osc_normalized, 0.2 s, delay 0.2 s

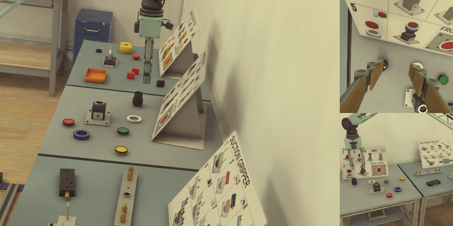R 801 -646 161, -3 -5 -100, -100 4 2, 70. Camera -1136 -577 856, 91 -9 -40, -3 -99 14

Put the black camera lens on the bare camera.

[0.097, 0.011, -0.119, 0.018, -0.003, -0.002, 0.20]
